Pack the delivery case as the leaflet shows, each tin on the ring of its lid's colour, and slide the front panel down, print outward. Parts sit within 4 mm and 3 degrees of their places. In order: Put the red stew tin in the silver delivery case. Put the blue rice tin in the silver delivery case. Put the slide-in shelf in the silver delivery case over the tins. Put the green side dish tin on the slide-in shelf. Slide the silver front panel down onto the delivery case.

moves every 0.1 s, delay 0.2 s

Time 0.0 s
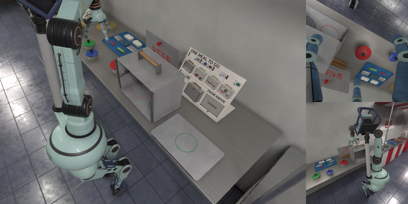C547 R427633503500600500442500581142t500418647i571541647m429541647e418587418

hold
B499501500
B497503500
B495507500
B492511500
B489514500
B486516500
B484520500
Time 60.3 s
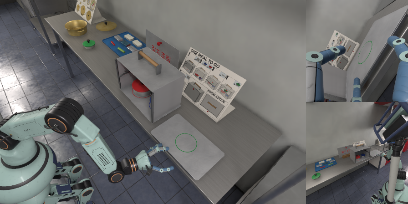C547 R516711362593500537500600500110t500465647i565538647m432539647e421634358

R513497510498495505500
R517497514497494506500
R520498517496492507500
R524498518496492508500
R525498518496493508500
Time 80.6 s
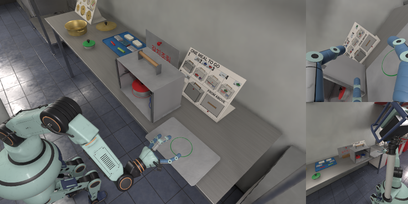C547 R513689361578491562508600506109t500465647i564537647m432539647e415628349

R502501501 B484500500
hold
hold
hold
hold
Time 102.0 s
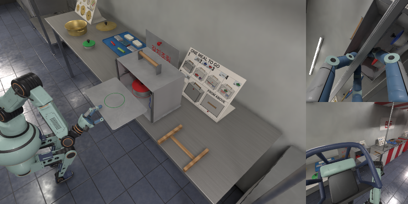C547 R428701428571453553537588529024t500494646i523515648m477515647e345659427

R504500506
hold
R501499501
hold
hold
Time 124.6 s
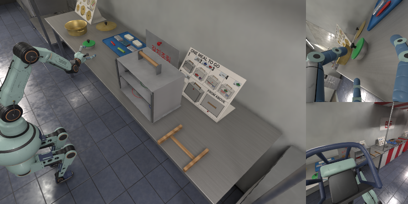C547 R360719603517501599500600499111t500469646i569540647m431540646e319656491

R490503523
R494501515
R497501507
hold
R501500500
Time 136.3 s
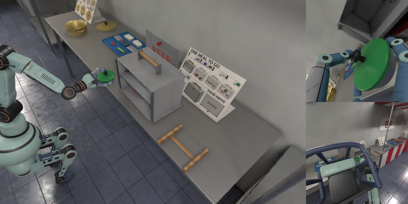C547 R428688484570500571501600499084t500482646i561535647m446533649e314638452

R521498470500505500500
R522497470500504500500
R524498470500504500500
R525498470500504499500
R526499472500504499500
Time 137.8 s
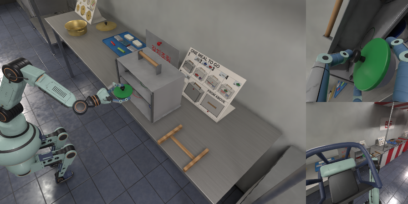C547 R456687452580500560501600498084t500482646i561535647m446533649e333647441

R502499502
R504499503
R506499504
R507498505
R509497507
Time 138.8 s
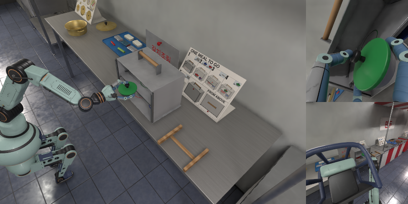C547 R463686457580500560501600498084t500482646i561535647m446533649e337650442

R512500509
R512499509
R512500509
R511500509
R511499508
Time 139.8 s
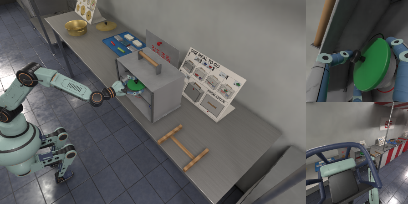C547 R476686466580500560501600498084t500482646i561535647m446533649e345657444

hold
hold
hold
R502499501
R503499502
R504500503
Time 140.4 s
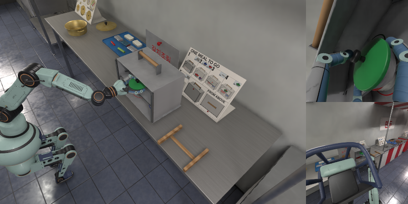C547 R477686467580500560501600498084t500482646i561535647m446533649e346658444

R505500504
R507499505
R508499506
R509500506
R509500506
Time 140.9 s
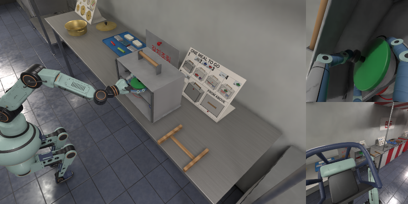C547 R481685470580500560501600498084t500482646i561535647m446533649e348660444

R509500507
R509500507
R508500507
R508499507
R508499507
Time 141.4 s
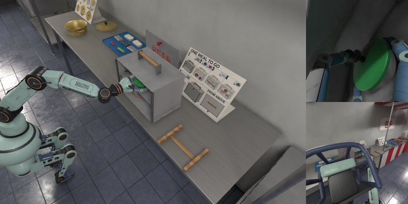C547 R485686473580500560501600498084t500482646i561535647m446533649e352665445

R508500507
R508500507
R509498507
R509499506
R509499506
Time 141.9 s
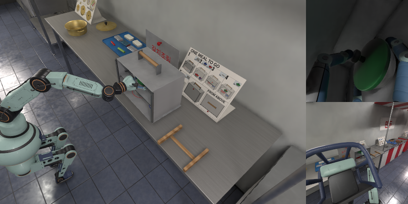C547 R490685477580500560501600498084t500482646i561535647m446533649e355669446

R507499506
R506500505
R505499503
R503500502
R501500501
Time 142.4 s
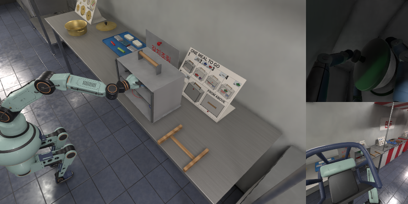C547 R494685480580500560501600498084t500482646i561535647m446533649e358674446

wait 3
R500500500
R500501501
R501502501
hold
R500501500
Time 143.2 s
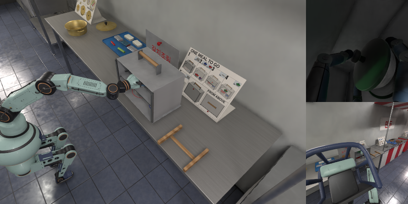C547 R494686481580500560501600498084t500482646i561535647m446533649e358674446

R500501500
R500501500
R500502500
hold
R500502500
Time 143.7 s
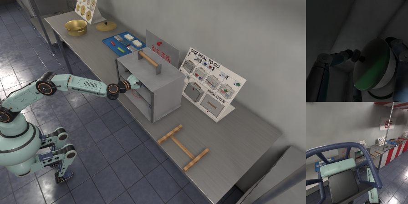C547 R495687481580500560501600498085t500482646i561534647m446533649e359675447

hold
hold
R500500500t500499500
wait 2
R500499500t500502500
Rt500504499
Rt500506499
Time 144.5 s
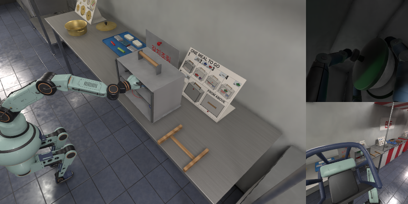C547 R495687481580500560501600498085t500480647i561534647m446532649e359675447

Rt500491499i501501501m496502500
Rt500493498i499499502m497502501
Rt500494497i497497503m497501501
Rt500495500i497497503m497502501
Rt500498502i500498502m495503500
Rt500499502i505502500m494503499
Ri511506497m494504499
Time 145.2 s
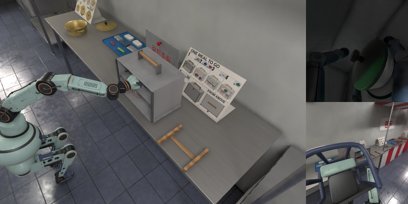C547 R495687481580500560501600498095t500471646i561533650m440535650e359675447

Rt500501500i511508496m495503498
Rt500501500i508507496m496502498
Rt500501500
Rt500501500
Rt500501500m499500499
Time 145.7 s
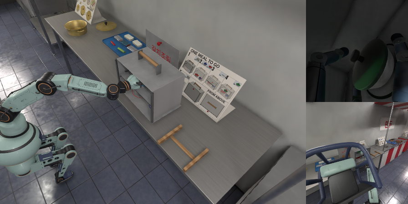C547 R495687481580500560501600498110t500473647i573541646m433539647e359675447

hold
Rm502499500
Rm503498500
Rm503498500
Ri500501500m503498500
Rm504498500
Rm504498500
Rm504498500
Rm504498500
Rm504498500
Rm504498500
Rm504498499
Rm503498499
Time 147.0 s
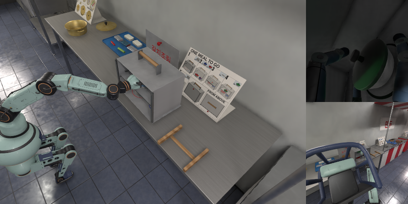C547 R495687481580500560501600498102t500473647i573542646m443533647e359675447

Rm503498499
Rm503497499
Rm504496499
hold
Rm502497501
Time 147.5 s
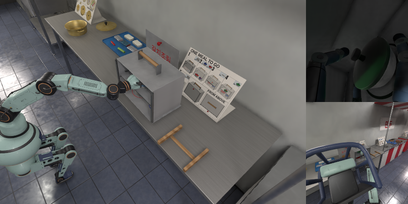C547 R495687481580500560501600498099t500473647i573542646m448530646e359675447

Rm500499502
Rm501500502
R499500500m500502502
R498501501m499502501
R497501502m498501500
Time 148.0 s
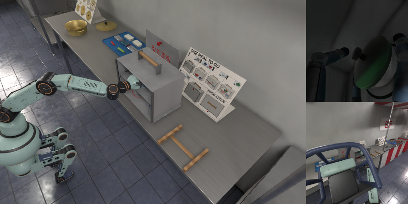C547 R495687481580500560501600498098t500473647i573542646m448529648e358674447

R497501501m499500499
R496500499
R495501497
R492500495
R490500492
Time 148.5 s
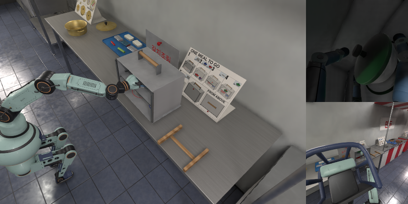C547 R492687480580500560501600498099t500473647i573542646m447530647e357672447

R487500490
R485500489
R484500488
R483500488
R483500487
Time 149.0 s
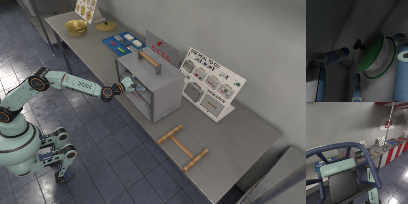C547 R485687475580500560501600499099t500473647i573542646m447530647e352665446

R484501487
R484500488
R484499488
R484499488
R485500488
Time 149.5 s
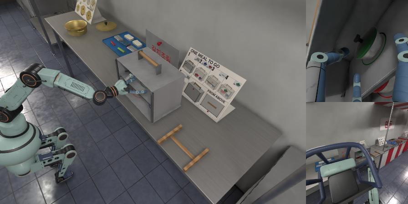C547 R476687468580500560501600499099t500473647i573542646m447530647e345658444

R485500488
R483499488
R483499488
R484500488
R487501489
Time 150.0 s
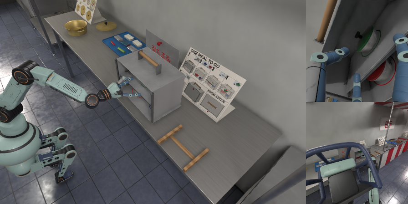C547 R467687462580500560501600499099t500473647i573542646m447530647e340652443

R489500491
R491500493
R494500496
R497500498
hold
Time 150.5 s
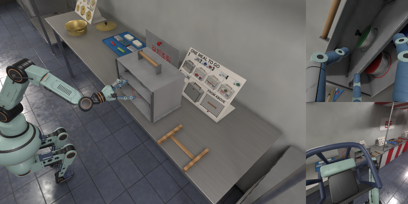C547 R461687457580500560501600498099t500473647i573542646m447530647e336650442

R500500500
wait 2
R503500502
R505500504
R508501506
R510501508
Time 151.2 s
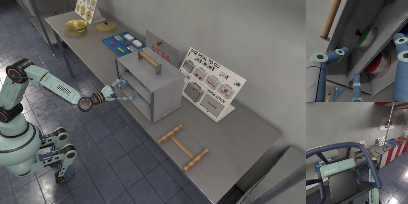C547 R462687458580500560501600498099t500473647i573542646m447530647e337650443

R513501509
R515500511
R516500513
R517501513
R517500512
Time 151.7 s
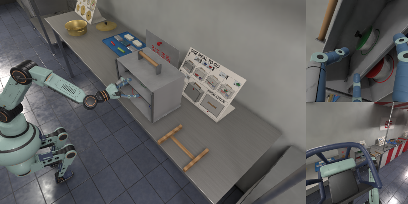C547 R469687463580500560501600498099t500473647i573542646m447530647e341654443

R516500512
R516500512
R516501513
R517500513
R516499512
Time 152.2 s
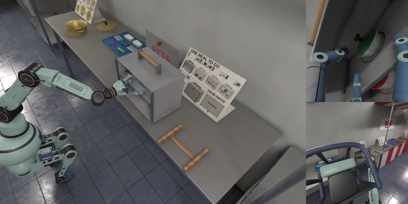C547 R479688470580500560501600498099t500473647i573542646m447530647e347660445

R516500512
R515500512
R513500510
R511500509
R509501507
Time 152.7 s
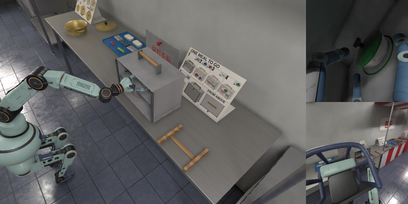C547 R487687476580500560501600498099t500473647i573542646m447530647e353667446

R507500505
R504500503
R502499503
R500500503
R500500503
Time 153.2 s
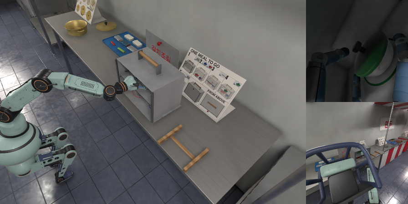C547 R490688479580500560501600498099t500473647i573542646m447530647e355670447

R499500502
R499500502
R499500502
R500500502
R500500501
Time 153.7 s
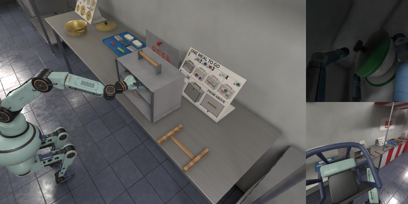C547 R490688481580500560501600498099t500473647i573542646m447530647e355669447

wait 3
R499500501
R498500501
hold
R499500502i499499500
Ri500500499
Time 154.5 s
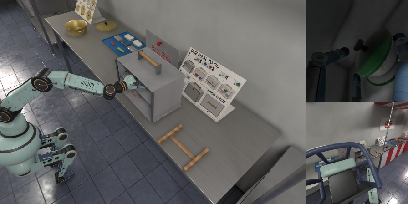C547 R490688481580500560501600498099t500473647i574543646m447530647e355669448

Ri501500499
R499500500i501500499
Ri500499500
hold
Ri499500501
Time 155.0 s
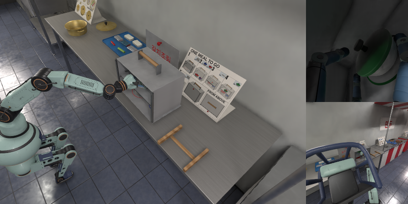C547 R489687482580500560501600498099t500473647i574542645m447530647e354668448

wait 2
R501500499
R500500497
R498500495
R495499494
R492499492
R489499490
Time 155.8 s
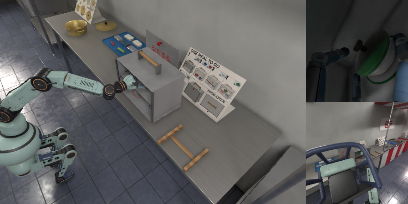C547 R489688480580500560501600498099t500473647i573542646m447530647e354668447

R485500487
R482501486
R481500486
R481500486
R481500486
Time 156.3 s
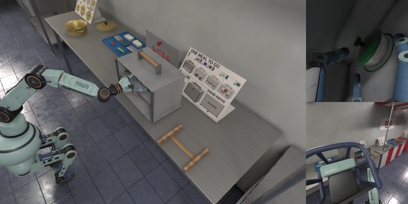C547 R481688474580500560501600499099t500473647i573542646m447530647e348660446

R482500486
R481499486
R481499486
R481498486
R482499486
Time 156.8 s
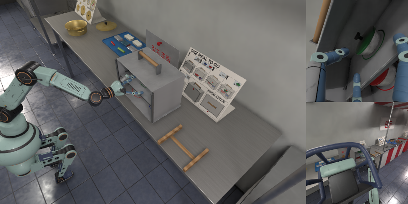C547 R470687466580500560501600499099t500473647i573542646m447530647e341653444

R484500488
R487500490
R491500493
R494500494
hold
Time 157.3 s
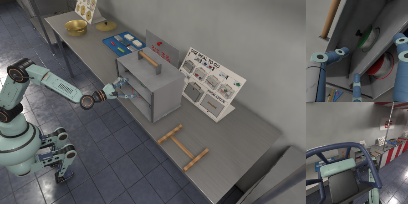C547 R462687460580500560501600499099t500473647i573542646m447530647e336649443

R499500499
hold
hold
R500499500
R499496500e499496499
R499491500e499491498
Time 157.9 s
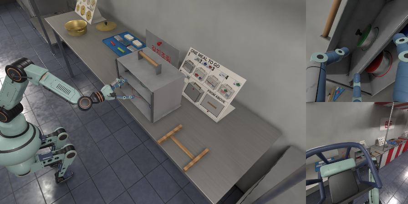C547 R460687458580500560501600498099t500473647i573542646m447530647e335649443

R499486500e499486497
R500482500e499482496
R500478500e499479496
R500475500e498478496
R500473500e497477496
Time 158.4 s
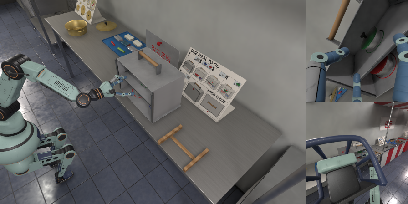C547 R460678458580500560501600499099t500473647i573542646m447530647e334641442

R500477500e499478496
R500478500501500500500e499478497
R500480500e500480497
R500481500e500480497
R500481501e500480498
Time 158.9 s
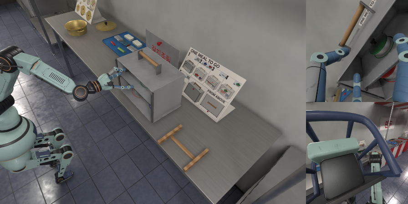C547 R460665458580499560501600499099t500473647i573542646m447530647e334629440

R501479501e499480498
R501480500e500480498
R500480500e500479498
R500479500e499479499
R500479500e500480499
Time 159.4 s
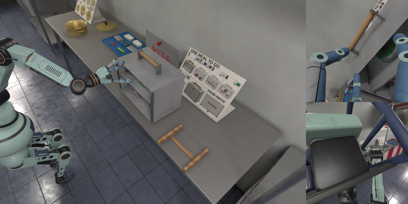C547 R460654458580499560501600499099t500473647i573542646m447530647e333618439

R501481500e500480499
R501480500e500479499
R500478500e500478499
R500478500e500478500
R500478500e500478500
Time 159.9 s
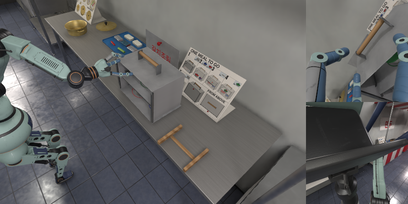C547 R460643459580499560501600499099t500473647i573542646m447530647e333606438

R500479500e501478500
R500479501e501477499
R501478501e501476499
R501478500e502475499
R500479500e502474499
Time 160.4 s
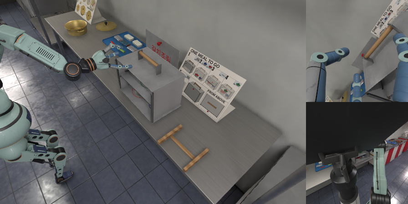C547 R460631459580499560501600499099t500473647i573542646m447530647e334594438

R500481500e502475499
R500483500e504476498
R500488500e505477498
R500494500e504485498
R500500500499500501500e502494499
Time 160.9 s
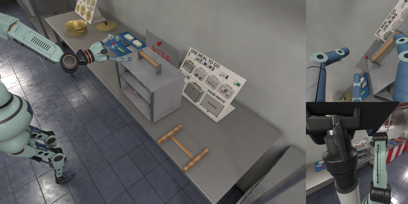C547 R460621459580499560502600500099t500473647i573542646m447530647e335581437

R499502499
hold
hold
hold
hold
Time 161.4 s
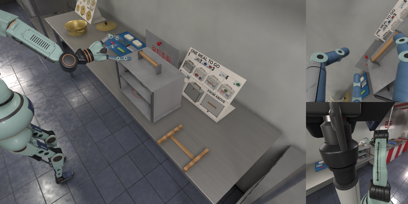C547 R460621458580500560501600499099t500473647i573542646m447530647e336579437

R500499500 B503500500
B511500500
B521500500
B531500500
B540500500
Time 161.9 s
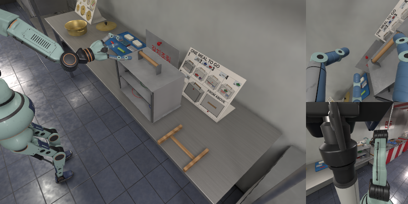C547 R463621460580500560501600499099t500473647i573542646m447530647e339579439

B547500500
B554500500
B559500500
B564500500
B568500500
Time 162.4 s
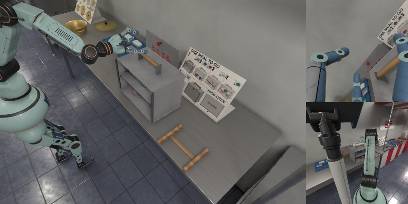C547 R485621476580500560501600499099t500473647i573542646m447530647e360579455

B568500500
B567500500
B567500500
B564500500
B559500500
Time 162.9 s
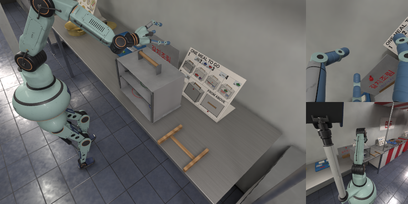C547 R515621498580500560501600499099t500473647i573542646m447530647e390579477

B554500500
B547500500
B538500500
B530500500
B520500500
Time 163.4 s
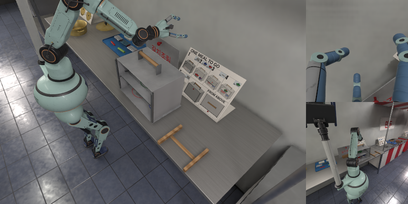C547 R538621515580500560501600499099t500473647i573542646m447530647e413579493

B511500500
hold
hold
hold
hold
